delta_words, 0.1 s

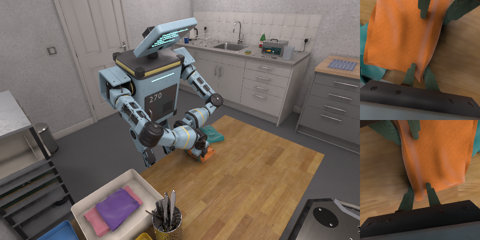R 95 884 919, 8 98 19, 69 -19 70, 31. L 13 885 1000, 18 98 11, -67 20 -71, 24. Base. Camera 1651, -2 54 84, 100 4 0

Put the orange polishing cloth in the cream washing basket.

R right 2 down 3 away 4 tipaway 1 close 3 L right 3 down 3 away 2 tipaway 0 close 3 B500500500
